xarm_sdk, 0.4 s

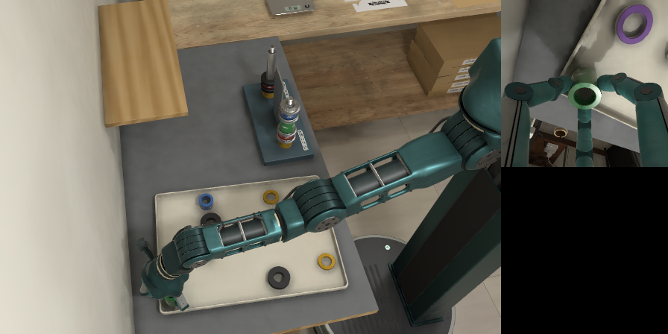R 740 88 46, 0 -1 -100, -100 2 0, 35, tips 0 -26 152, 23 13 152, -22 13 152. Base. Camera 645 484 1124, -12 -55 -83, -98 19 2
arm.set_servo_cartesian([739.7, 87.7, 46.2, 180.0, -0.3, -90.9])
arm.set_gripper_position(200)
arm.move_thumb(0.0, -25.5, 152.1)
arm.move_index(22.5, 13.0, 152.0)
arm.move_middle(-22.1, 12.7, 151.9)
base.move(0.0, 0.0, 0.0)

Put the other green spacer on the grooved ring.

arm.set_servo_cartesian([739.9, 87.7, 87.3, 180.0, -0.3, -90.9])
arm.set_gripper_position(115)
arm.move_thumb(0.0, -17.9, 149.6)
arm.move_index(12.4, 6.5, 147.6)
arm.move_middle(-11.9, 7.2, 147.5)
